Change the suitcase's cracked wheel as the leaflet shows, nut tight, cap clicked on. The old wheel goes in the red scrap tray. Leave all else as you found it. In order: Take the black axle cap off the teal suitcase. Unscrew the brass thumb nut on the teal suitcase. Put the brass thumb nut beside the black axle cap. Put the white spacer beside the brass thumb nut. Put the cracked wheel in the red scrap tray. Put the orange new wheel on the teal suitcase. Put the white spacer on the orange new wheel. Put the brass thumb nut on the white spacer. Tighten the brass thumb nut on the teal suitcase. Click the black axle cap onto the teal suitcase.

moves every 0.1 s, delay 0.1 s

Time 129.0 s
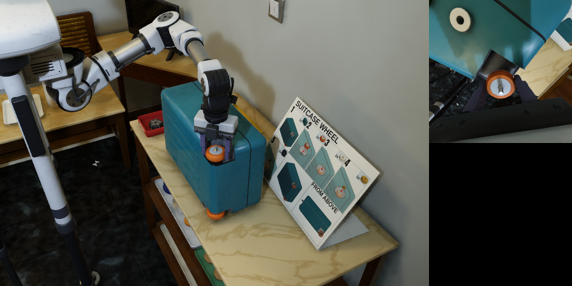C538 R503688472500600500596500471057e466629555

R500505500
R500504500
R499503500
R499502500
R499502500
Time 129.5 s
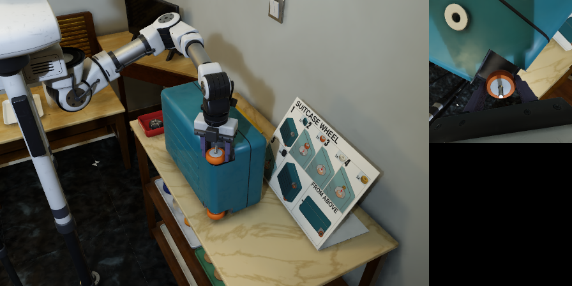C538 R503690472500600500596500471057e466630555

R499503500
R499503500
R499503500
R499503500
R499503500
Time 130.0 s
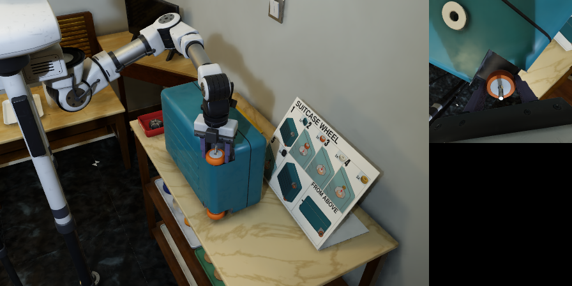C538 R503691472500600500596500471057e466630555

R499503500
R500500500
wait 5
R499500500500500500514
R499500500500500500510
hold
hold
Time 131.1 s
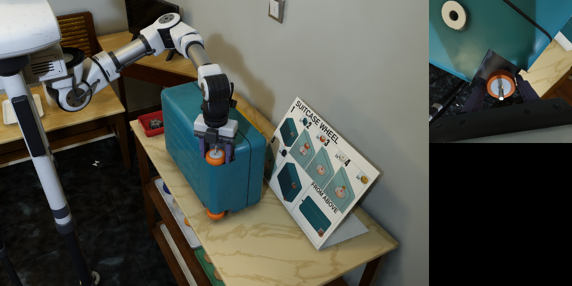C538 R502691472500600500596500471071e466630555

hold
hold
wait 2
R501497500
R501494500
R501489500
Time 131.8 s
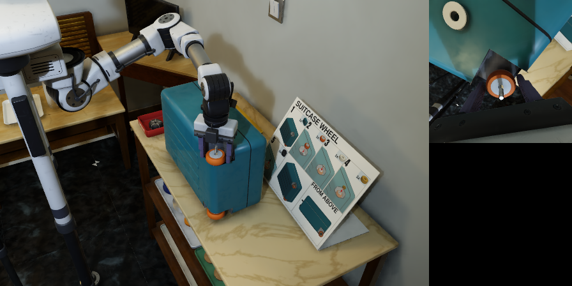C538 R503690472500600500596500471067e466630555

R500486500
R500481501
R500478501500500500470
R499475501
R499474502
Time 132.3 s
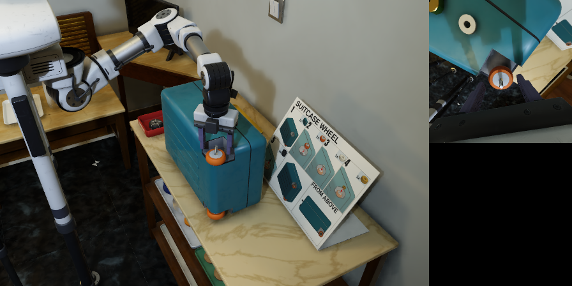C538 R503681472500600500596500471067e465625555

R501481511
R503489520
R504498527
R503501529
R503502529
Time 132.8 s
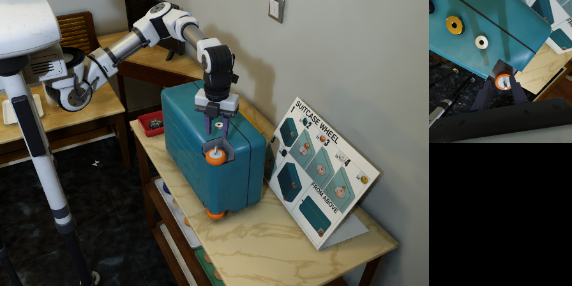C538 R504676482500600500596500471037e459624561

R503501529e487506519
R503501529e487507519
R503502529
R502503527
R501505523
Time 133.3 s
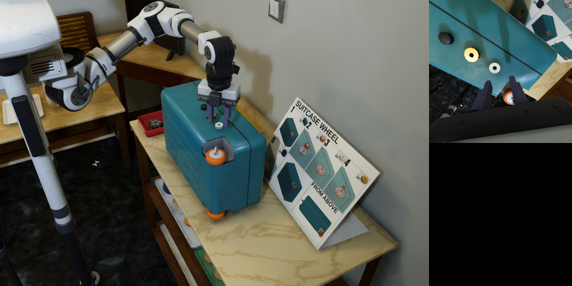C538 R505676496500600499596500471037e453626570

R501509514
R501512507
R500513502
R499511501
R499508501
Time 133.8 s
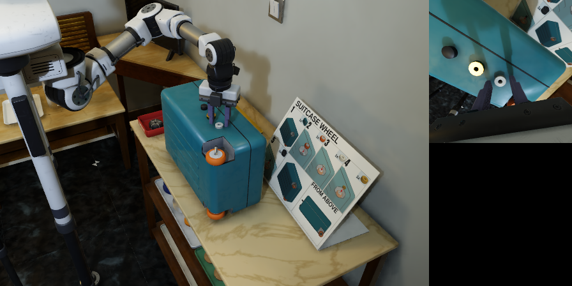C538 R505682500500600500596500470037e451629573

R500505500
hold
hold
hold
R500500500500500500463
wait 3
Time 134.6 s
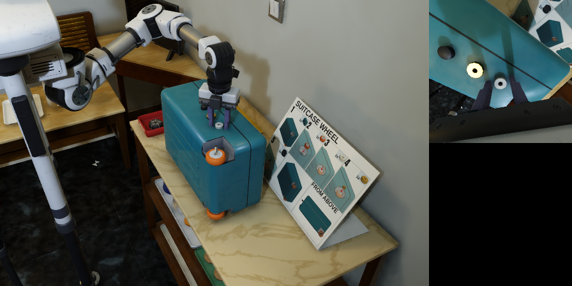C538 R505683500500600500596500471037e451630573

hold
hold
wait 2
R499497501
R499494502
R500490501
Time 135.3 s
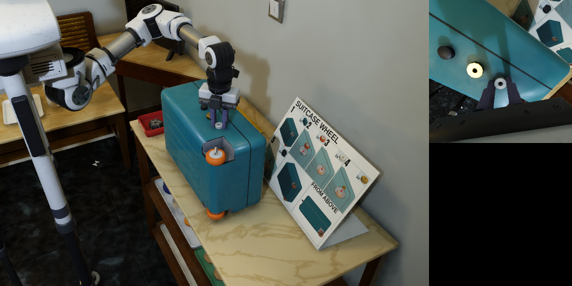C538 R504682501500600500596500470024e450629573

R501486499
R501483495
R500483490
R499489481
R499495474
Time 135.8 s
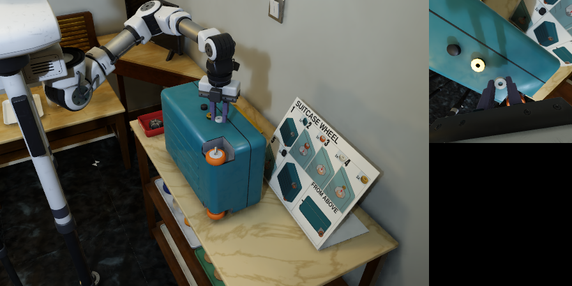C538 R505675497500600500596500471024e452625570

R498499471e516498482
R498500470e516499482
R497500470e515498481
R497500470e514496480
R497499471e513497480
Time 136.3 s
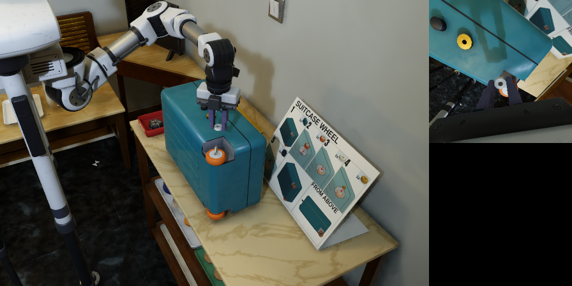C538 R504675484500600500596500471024e459624561

R498498473
R498500478
R498503484
R499507491
R500508496
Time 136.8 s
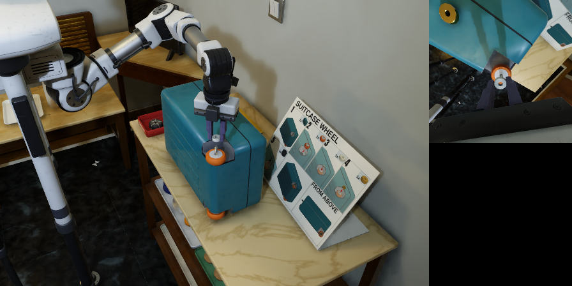C538 R503675473500600500596500471024e464623554

R500508499
R499506500
hold
hold
hold
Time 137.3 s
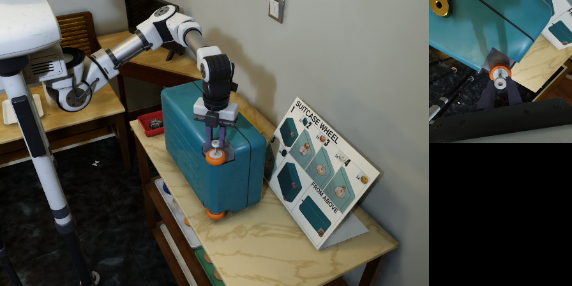C538 R503678472500600500596500471024e464624554

hold
R501501501
hold
R500502501
R500503500
R500503500
R500503500
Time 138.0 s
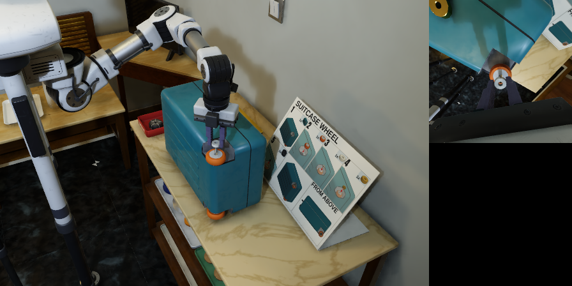C538 R503679472500600500596500471024e464624554

R500503501
R500504501
R500500500
hold
hold
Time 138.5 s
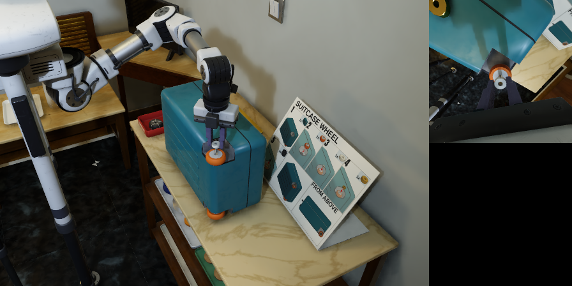C538 R503679472500600500596500471024e464624554

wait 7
R500501499
R500502499
R500503500
R500503501
R500503501
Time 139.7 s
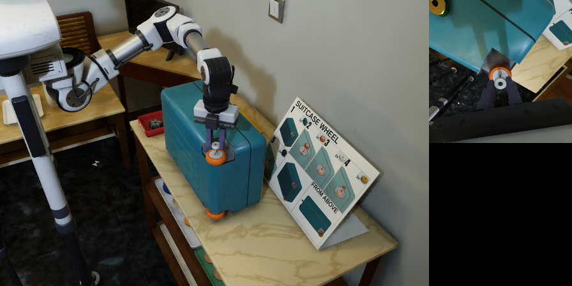C538 R503680472500600500596500470024e465625554

R500503500
R500503500
R500503500
hold
R500502500
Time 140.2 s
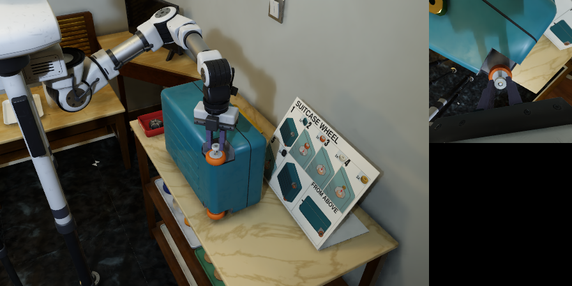C538 R503681472500600500596500471024e465625554

R500503500
R500503500
R500503500
R500502500
R500503500
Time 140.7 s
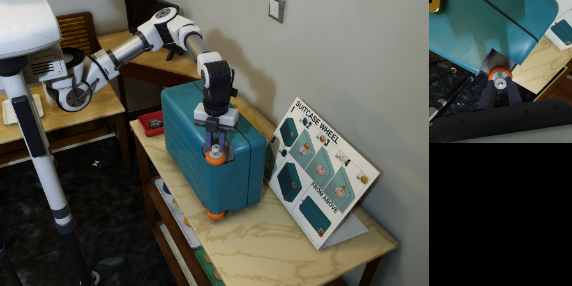C538 R503683472500600500596500471024e465626554

R500503500
R500503500
R500502500
R500502500
R500503500
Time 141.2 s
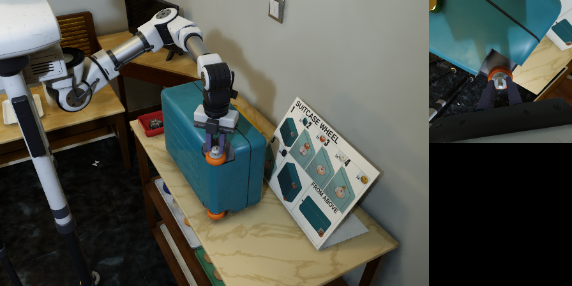C538 R503684472500600500596500471024e465626554

R500503500
R500503500
hold
R500503500
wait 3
R500502500
hold
R499502500
R499502501
R500503501
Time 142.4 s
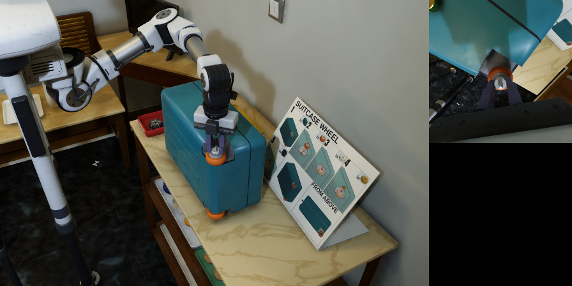C538 R503684472500600499596499471024e465626555

R501502501
R502502501
R502503501
R502503500
hold
R501502499
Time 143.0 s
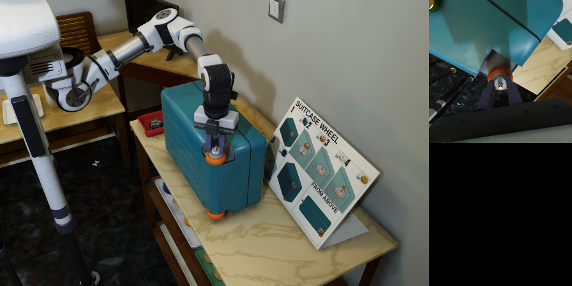C538 R503684472500600500596500470024e465627554

R501503499
hold
R500502499
R500500500
R500501500
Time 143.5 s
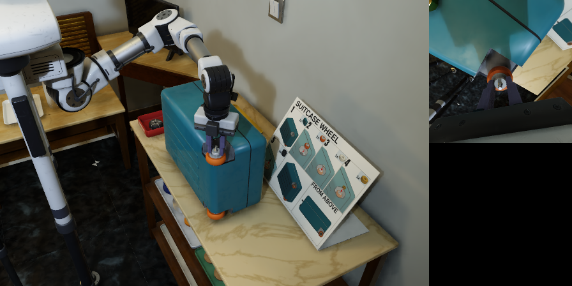C538 R503685472500600500596500471024e465627554

R500502500
R500503500
R500503500
R500503500
R500502500
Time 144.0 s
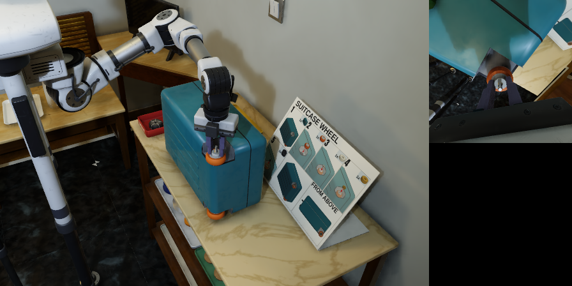C538 R503686472500600500596500471024e466627554

R500502500
R500503500
hold
R500504500
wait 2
R500503500
R500502500501500501500
hold
R500500500500500500500
hold
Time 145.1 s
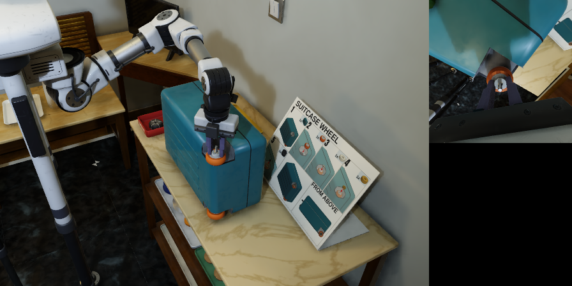C538 R503686472500600500596501471024e466627554

hold
hold
hold
R500500500500500500516
hold
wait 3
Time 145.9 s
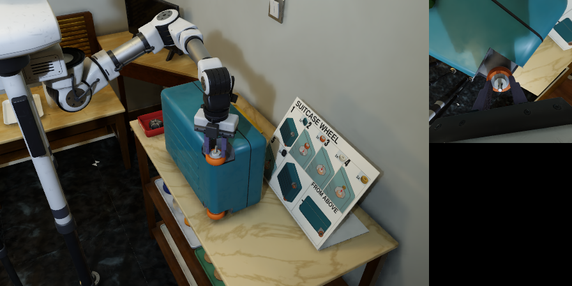C538 R503686472500600500596500471040e466627554

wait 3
R500498500
R500495500
R500489500
R500485500
R500479501
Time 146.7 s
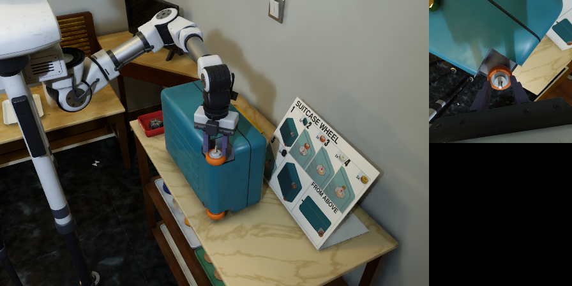C538 R503682472500600500596500471040e465625554

R500477503
R499481513
R497489523
R496495531
R497498534
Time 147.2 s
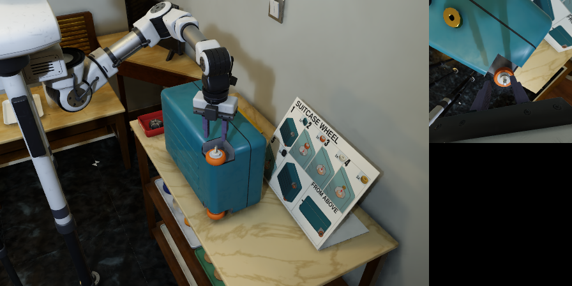C538 R502675480500600500596500471040e460622559

R496500534
R496502535500500500500e481507526
R495502535e480508525
R496501535e479506523
R496501534e478505522
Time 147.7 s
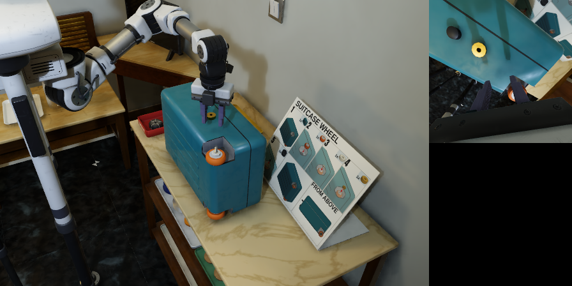C538 R500675497500600500596500471040e449625572

R497502534e479506521
R497503531e481507518
R498505527
R499510518
R501515511
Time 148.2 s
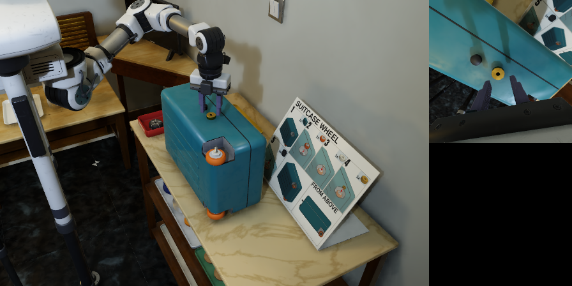C538 R498678511500600500596500471040e440628580

R501516504
R501513502
R500508501
R500504501
hold
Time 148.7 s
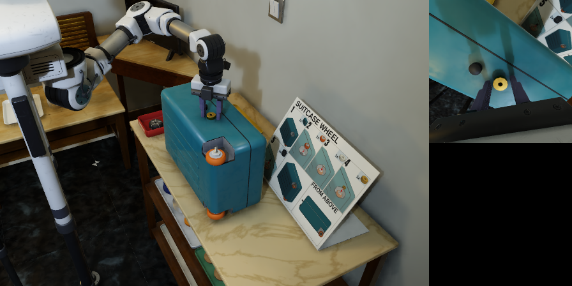C538 R498683512500600500596500471040e440631581

hold
hold
R500500500500500500460
hold
hold
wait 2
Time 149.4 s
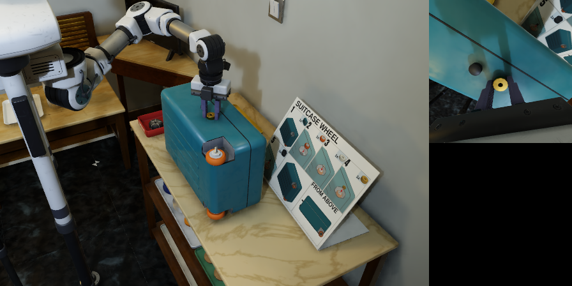C538 R498683513500600500596500471028e440631581

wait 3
R501498500
R501495499
R500491499
R499487499
R500483497
R501483492
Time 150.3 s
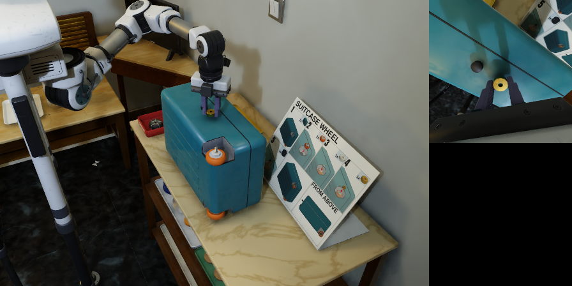C538 R498678512500600500596500471028e440628581

R502488483
R503495476
R503499471
R502499470
R502499468e520498482
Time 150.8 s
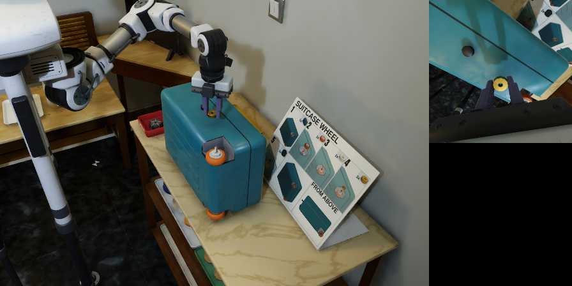C538 R500675500500600500596500471028e447624574

R502499467
R503499467
R503499468
R503499469
R503499470
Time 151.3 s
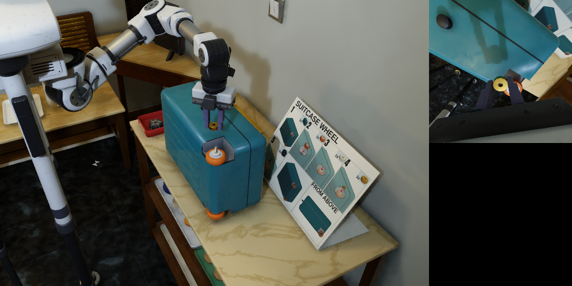C538 R501675483500600500596500471028e457623563

R502499473
R502499476
R502502480
R502505484
R502508491
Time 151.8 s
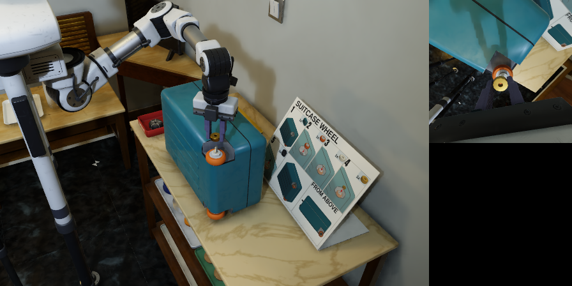C538 R503675473500600500596500471028e463622554

R501508497
R501506500
R501504500
hold
hold
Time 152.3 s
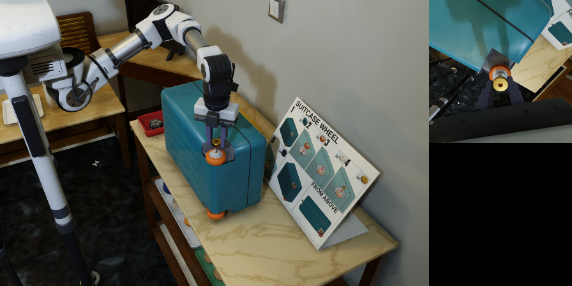C538 R503678472500600500596500471028e464623554

hold
R499501500
R499502500
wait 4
R500501500
R500502500
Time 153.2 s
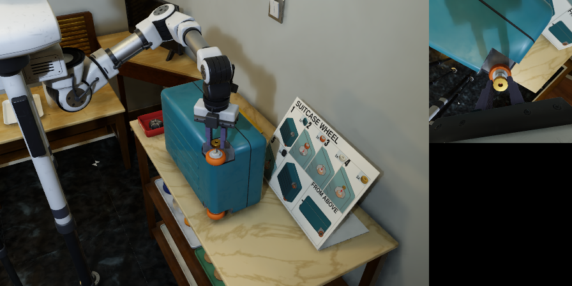C538 R503679472500600500596500471028e464623554

R500503500
R500502500
R500502500
R500502500
R500502500
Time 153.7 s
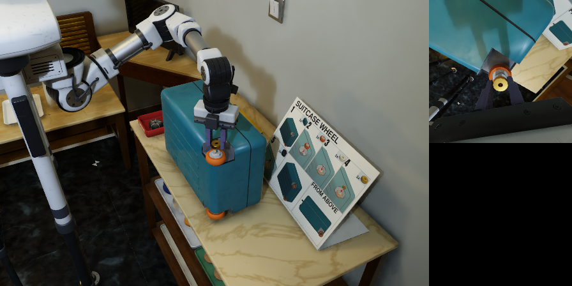C538 R503680472500600500596500471028e464623554

hold
R500502500
R500502500
R500502500
R500502500
